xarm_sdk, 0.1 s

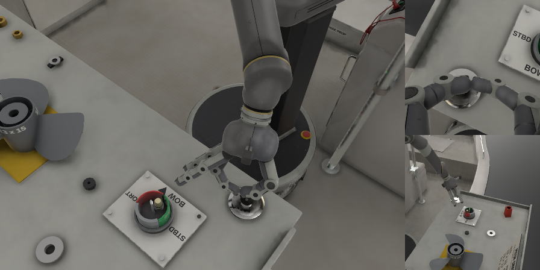R 484 443 79, 39 32 -86, 62 -78 0, 0, tips 0 -14 158, 30 125 157, 0 8 160, -30 125 157. Camera 760 698 816, -33 -47 -82, -82 57 1
arm.set_servo_cartesian([484.0, 443.5, 78.6, -179.8, -30.4, 38.5])
arm.set_gripper_position(0)
arm.move_thumb(0.0, -14.0, 158.1)
arm.move_index(30.3, 124.7, 157.0)
arm.move_middle(0.0, 7.7, 160.2)
arm.move_ring(-30.3, 125.0, 156.7)

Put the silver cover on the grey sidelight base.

arm.set_servo_cartesian([475.1, 444.9, 76.4, -179.8, -30.4, 38.8])
arm.set_gripper_position(111)
arm.move_thumb(0.0, -26.7, 158.1)
arm.move_index(30.3, 124.3, 157.2)
arm.move_middle(0.0, 24.8, 160.2)
arm.move_ring(-30.3, 124.6, 156.8)
